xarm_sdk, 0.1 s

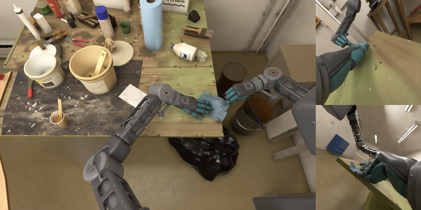R 499 -115 823, -14 66 -73, -17 71 68, 0, tips 15 39 125, 17 49 125, 6 45 63, -10 43 56. L 503 48 771, 8 -17 -98, 24 96 -14, 30, tips 56 -104 74, 27 -143 97, 4 -154 101, -18 -145 97. Base. Camera 145 215 1587, 46 -3 -89, -13 -99 -4
right.set_servo_cartesian([498.7, -115.0, 822.6, 137.3, 0.8, -167.1])
right.set_gripper_position(0)
right.move_thumb(14.6, 38.6, 124.9)
right.move_index(16.9, 49.5, 125.0)
right.move_middle(6.3, 44.8, 63.1)
right.move_ring(-10.1, 42.9, 55.6)
left.set_servo_cartesian([502.8, 47.5, 771.3, -171.7, 6.5, 167.1])
left.set_gripper_position(266)
left.move_thumb(55.9, -103.8, 74.4)
left.move_index(26.6, -143.4, 96.8)
left.move_middle(4.4, -154.5, 100.6)
left.move_ring(-17.8, -144.6, 96.9)
base.move(0.0, 0.0, 0.0)

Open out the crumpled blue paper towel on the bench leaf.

right.set_servo_cartesian([499.3, -122.9, 824.5, 137.6, 0.4, -166.6])
right.set_gripper_position(4)
right.move_thumb(20.7, 79.7, 101.5)
right.move_index(25.9, 11.7, 99.1)
right.move_middle(6.3, 44.5, 63.1)
right.move_ring(-10.0, 42.4, 55.7)
left.set_servo_cartesian([497.0, 53.3, 751.6, -177.7, 5.3, 165.8])
left.set_gripper_position(133)
left.move_thumb(55.9, -103.8, 74.5)
left.move_index(23.4, -134.3, 105.9)
left.move_middle(13.9, -123.5, 123.5)
left.move_ring(-17.9, -144.4, 97.1)
base.move(0.0, 0.1, 0.0)
